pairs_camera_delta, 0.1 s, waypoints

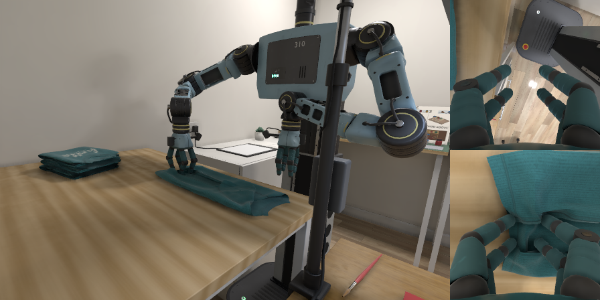R -158 70 890, -4 98 21, 73 17 -66, 32, tips 19 -20 131, 19 28 131, -19 21 131, -19 -20 131. L 205 66 819, -4 98 21, 45 -17 88, 35, tips 19 26 131, 19 -26 131, -19 -25 131, -19 25 131. Base. Camera 1114, 4 -98 -21

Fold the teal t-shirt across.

R: position x=+0 y=+3 z=+1 rotation rx=+0.6 ry=+0.2 rz=-0.6 grip=-3 thumb thumb_x=+0 thumb_y=+4 thumb_z=+0 index index_x=+0 index_y=+1 index_z=+0 middle middle_x=+0 middle_y=-5 middle_z=+0 ring ring_x=+0 ring_y=+5 ring_z=+0 | L: position x=-1 y=+0 z=+0 rotation rx=+0.1 ry=-0.2 rz=-0.1 grip=-1 thumb thumb_x=+0 thumb_y=+0 thumb_z=+0 index index_x=+0 index_y=+0 index_z=+0 middle middle_x=+0 middle_y=+0 middle_z=+0 ring ring_x=+0 ring_y=+0 ring_z=+0 | base forward=+1 left=+0 turn_left=+0.0
